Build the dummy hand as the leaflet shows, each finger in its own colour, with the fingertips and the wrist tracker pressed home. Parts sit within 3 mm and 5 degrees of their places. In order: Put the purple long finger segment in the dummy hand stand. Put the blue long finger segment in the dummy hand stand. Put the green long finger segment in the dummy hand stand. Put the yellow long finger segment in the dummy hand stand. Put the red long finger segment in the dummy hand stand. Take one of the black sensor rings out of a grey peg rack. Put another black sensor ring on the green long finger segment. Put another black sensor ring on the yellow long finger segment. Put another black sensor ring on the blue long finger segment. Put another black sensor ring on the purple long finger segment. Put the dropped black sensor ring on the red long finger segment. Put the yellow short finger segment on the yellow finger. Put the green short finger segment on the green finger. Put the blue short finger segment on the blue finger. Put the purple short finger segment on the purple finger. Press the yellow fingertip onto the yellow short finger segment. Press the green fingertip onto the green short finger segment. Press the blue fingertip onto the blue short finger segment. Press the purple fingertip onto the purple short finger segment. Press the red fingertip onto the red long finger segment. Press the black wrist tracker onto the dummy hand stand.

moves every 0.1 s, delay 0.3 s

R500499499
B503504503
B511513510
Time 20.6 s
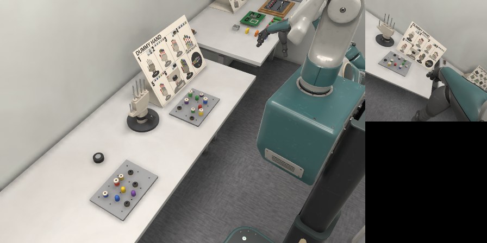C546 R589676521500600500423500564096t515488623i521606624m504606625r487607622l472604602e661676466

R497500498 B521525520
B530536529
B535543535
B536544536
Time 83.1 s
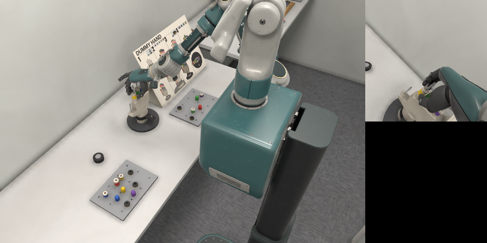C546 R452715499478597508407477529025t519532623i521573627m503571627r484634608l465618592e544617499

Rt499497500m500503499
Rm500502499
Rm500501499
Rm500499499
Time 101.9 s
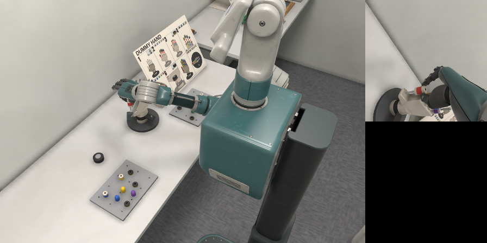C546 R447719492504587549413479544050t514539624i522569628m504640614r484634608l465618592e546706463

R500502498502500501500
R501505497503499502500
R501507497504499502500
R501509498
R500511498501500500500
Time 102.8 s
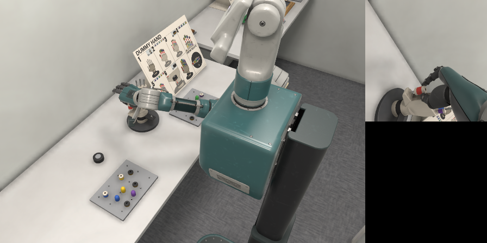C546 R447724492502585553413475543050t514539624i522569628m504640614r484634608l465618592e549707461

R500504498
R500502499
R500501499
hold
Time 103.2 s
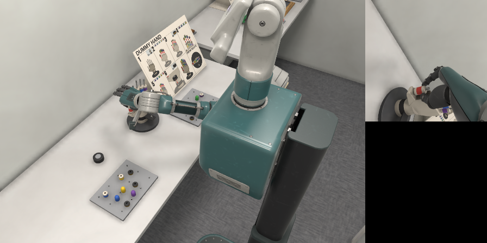C546 R447727492502585553413476543050t514539624i522569628m504640614r484634608l465618592e549708460

hold
hold
Rt500496500i500502500
Rt501498499
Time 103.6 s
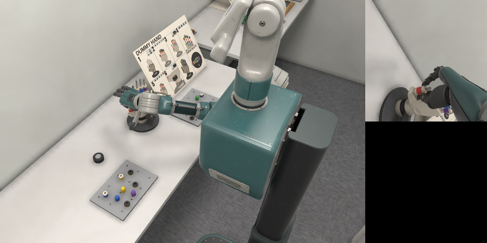C546 R447728492502585553413475543050t514539624i522569628m504640614r484634608l465618592e549708460

Rt501498499i499502500
Rt500495500i499502500
Rt500492501i499502500
Rt500492502i500502500
Rt500494501i500502500
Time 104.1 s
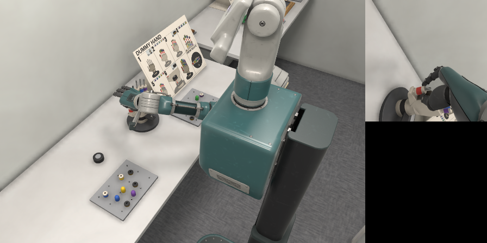C546 R447728492502585553413475543053t515537623i522571628m504640614r484634608l465618592e549708460

Ri500502500
Ri500502500
Ri500502500
Ri500502500
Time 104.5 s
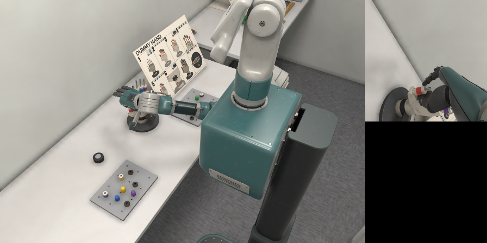C546 R447728492502585553413475543062t515529625i521573628m504640614r484634608l465618592e549708460

Ri500502500
Rt500501500i500502500
R500496498i500502500
R499492497i500502500
R496487493i500502500
R493483489i500502500
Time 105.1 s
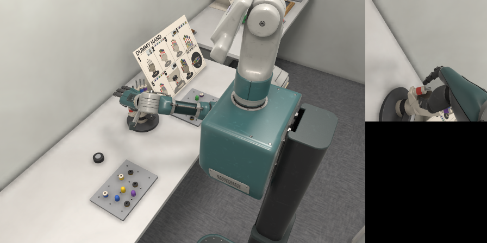C546 R447728492502585553413475543066t515527625i521577628m504640614r484634608l465618592e549708460

R490479484i500502500e484498500
R490477479i500502500
R493483471500498500500i500502500
R496492464500496500500i500502500
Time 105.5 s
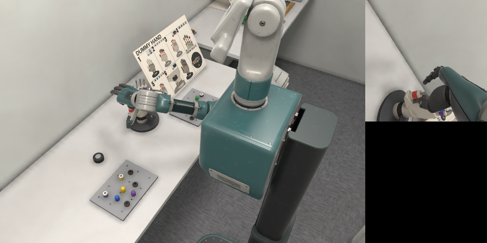C546 R445722489502585553413475543066t515528625i521579628m504640614r484634608l465618592e547708460

R501503461500495499500t500499500i500502500
R503510460499494499500i500502500
R504512461499493499500i500502500
R504512460500493499500
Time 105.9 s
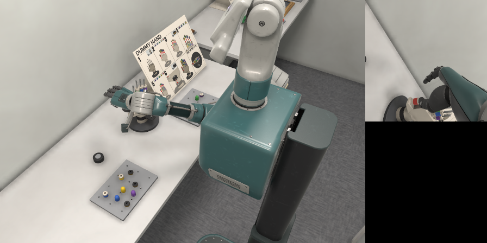C546 R442717479500585553412475540067t515528625i521581628m504640614r484634608l465618592e541708457

R504511461500494499500i500502500e505505489
R503511461499494500500
R503512461499494500500
R504514460499494499500
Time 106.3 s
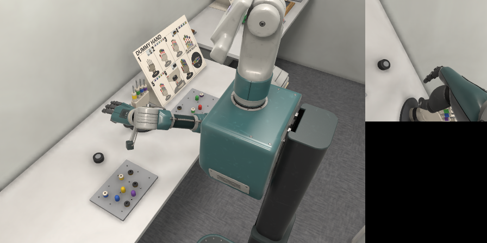C546 R444722460496585552408477531069t515527625i521584628m504640614r484634608l465618592e543712451

R505514460500494499500i500501500
R505513459500494499500
R505513460499494499500t500499500
R505512460499494500500e503504488
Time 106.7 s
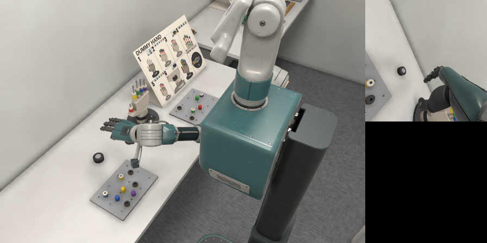C546 R445727444492586550405478523070t515527625i521585628m504640614r484634608l465618592e546714445

R505512460500494500500
R505511461500493499500
R504511462499493499500
R504512463499494499500
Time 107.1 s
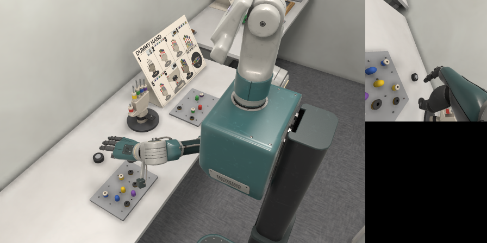C546 R447732429489586549404479515071t515526625i521586628m504640614r484634608l465618592e547717438

R504513462499494499500
R504514463499494500500
R504520468500495500500
R503526476500496499500e502501494
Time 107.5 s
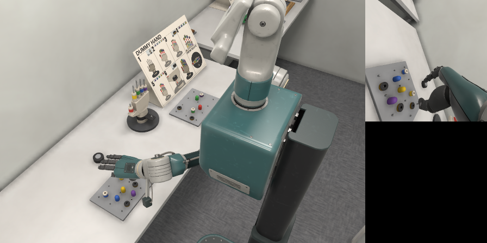C546 R449738411485587547402480505072t515526625i521586628m504640614r484634608l465618592e548718432

R502526486
R500523495
R501517498
R501512498
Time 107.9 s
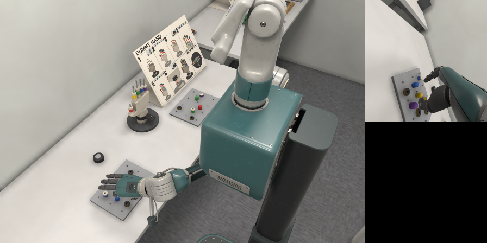C546 R450747399482587546402481498072t515526625i521586628m504640614r484634608l465618592e549719427

R501509499
R500508499
R500507499
R500506499
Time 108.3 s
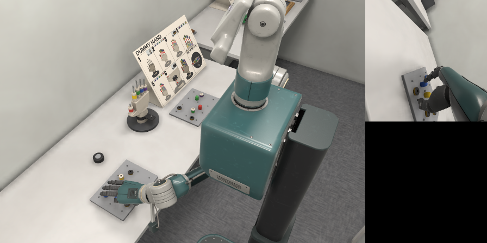C546 R451754398482587546402481498072t515526625i521586628m504640614r484634608l465618592e550719426

R500503499
hold
Rt500498500
Rt499498500
